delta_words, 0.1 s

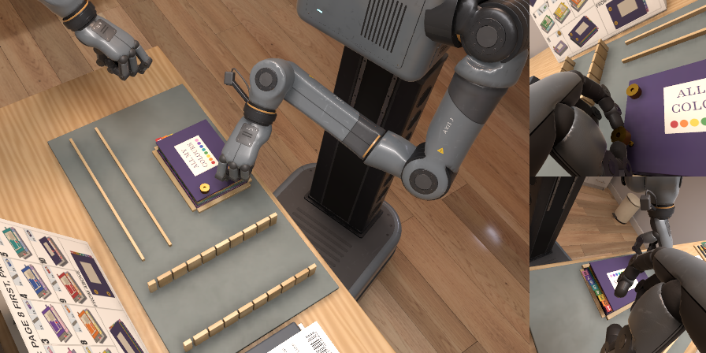R -231 917 862, 0 100 0, 93 0 -36, 18, tips 17 22 108, 26 70 109, 6 44 75, -13 40 66. L 4 1028 698, -1 100 -2, 44 2 90, 5, tips 17 -29 108, 25 -58 110, 6 -44 66, -13 -41 59. Camera 1091, 5 83 56, 100 -6 0

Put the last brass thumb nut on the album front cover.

R right 0 close 1t500500500i500500500m500500500r500500500 L down 3 tipaway 0 close 5t501495498i500505498m500500500r500500500
